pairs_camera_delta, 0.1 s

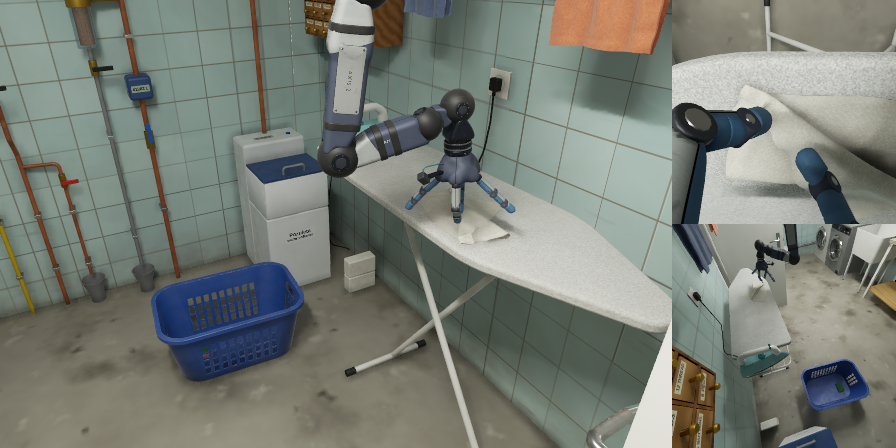R 285 -26 1146, 13 87 47, 31 -48 82, 29, tips 0 -22 146, 115 0 129, 0 23 147, -115 0 129. Base. Camera 1466, -2 -88 -47

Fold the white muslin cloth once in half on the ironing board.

position x=+0 y=-1 z=+1 rotation rx=+0.3 ry=-0.1 rz=+0.1 grip=+1 thumb thumb_x=+0 thumb_y=-1 thumb_z=+0 index index_x=+1 index_y=+0 index_z=+0 middle middle_x=+0 middle_y=+1 middle_z=+0 ring ring_x=+0 ring_y=+0 ring_z=+0 | base forward=+0 left=+0 turn_left=+0.0
